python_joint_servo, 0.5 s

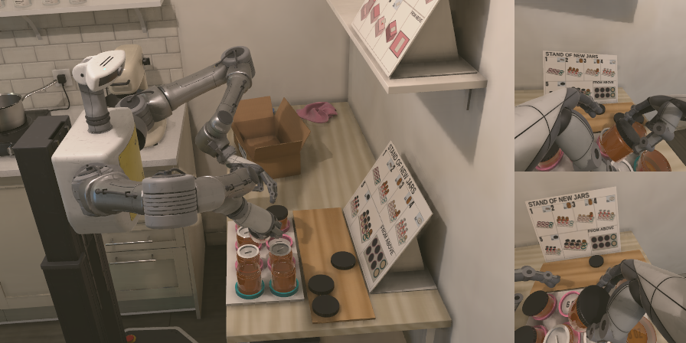R joints 104 73 -106 131 -117 41 -51, 489 -112 177, -7 63 -77, 91 -28 -30, 65, tips 12 11 134, 26 93 135, 7 92 135, -11 47 60. L joints 96 51 -82 137 -137 67 -37, 471 -30 212, 8 -63 -77, -99 -12 0, 94, tips 10 4 133, 26 -106 135, 7 -106 135, -11 -44 71. Torso joints 716. Base. Camera 539 -1391 1101, -3 86 -50, 100 1 -5
right.servo_j([1.823, 1.267, -1.847, 2.285, -2.035, 0.709, -0.892])
right.gripper.move(0.065)
right.move_thumb(0.012, 0.011, 0.134)
right.move_index(0.026, 0.093, 0.135)
right.move_middle(0.007, 0.092, 0.135)
right.move_ring(-0.011, 0.047, 0.060)
left.servo_j([1.673, 0.893, -1.433, 2.391, -2.387, 1.171, -0.652])
left.gripper.move(0.094)
left.move_thumb(0.010, 0.004, 0.133)
left.move_index(0.026, -0.106, 0.135)
left.move_middle(0.007, -0.106, 0.135)
left.move_ring(-0.011, -0.044, 0.071)
torso.move(0.716)
base.move(0.000, 0.000, 0.000)

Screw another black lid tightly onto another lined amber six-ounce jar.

right.servo_j([1.747, 1.404, -1.884, 2.293, -2.170, 0.417, -1.086])
right.gripper.move(0.050)
right.move_thumb(0.014, 0.050, 0.125)
right.move_index(0.024, 0.072, 0.133)
right.move_middle(0.007, 0.073, 0.131)
right.move_ring(-0.011, 0.046, 0.060)
left.servo_j([1.588, 0.635, -1.473, 2.252, -2.542, 1.270, -0.590])
left.move_thumb(0.009, 0.004, 0.133)
torso.move(0.718)
